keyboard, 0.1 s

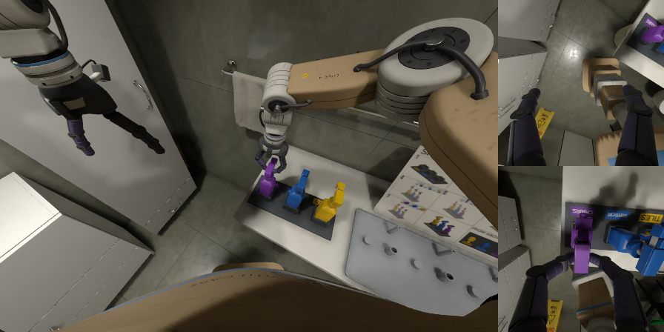R 74 474 351, 1 100 0, 91 -1 -41, 17, tips 0 -16 146, 0 18 146. L -267 259 242, 0 100 0, 100 0 3, 126, tips 0 75 146, 0 -74 147. Base. Camera 685, 0 79 61, 100 0 0

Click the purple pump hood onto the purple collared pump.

R> f4 x15
